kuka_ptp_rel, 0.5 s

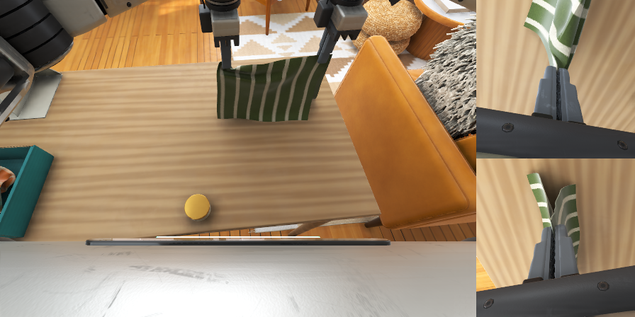R joints 85 33 -85 72 -95 91 -58, 545 -201 192, 0 0 -100, -99 -12 0, 2. L joints 81 10 -79 67 78 -95 -28, 522 27 196, 0 0 -100, -99 -12 0, 2. Torso joints 448. Base. Head 0 63. Camera 103 0 521, 45 0 -89, 0 -100 0

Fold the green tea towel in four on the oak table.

R: PTP_REL {A1 2.85, A2 -1.25, A3 1.16, A4 1.45, A5 1.46, A6 3.41, A7 3.21}
R: GRIP(0.3)
L: PTP_REL {A1 2.28, A2 3.20, A3 2.15, A4 3.85, A5 1.81, A6 -3.63, A7 0.55}
L: GRIP(0.0)
